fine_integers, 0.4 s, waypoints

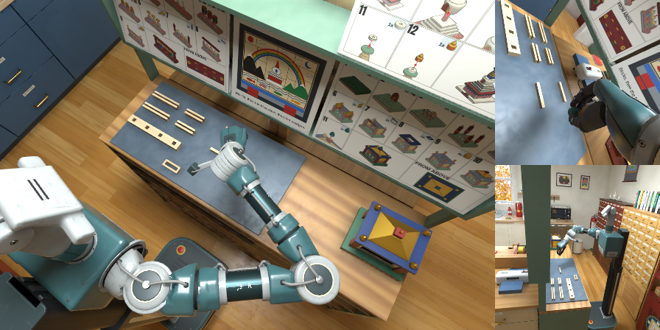R 488 -62 159, 22 -6 -97, 69 72 12, 14, tips 15 29 125, 24 58 126, 6 59 125, -10 42 56, -22 42 52. Base. Camera 183 -367 1027, 30 26 -92, 57 -82 -5
48793,-6209,15933,11056,26936,468,1439,1485,2916,12461,2426,5814,12594,639,5897,12521,-1046,4247,5630,-2200,4170,5154,0,0,0

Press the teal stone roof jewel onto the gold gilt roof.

48054,-21805,18900,13608,25701,108,0,1576,3814,12245,2318,5338,12414,620,5550,12360,-1018,4234,5641,-2160,4119,5208,-1,4,-4
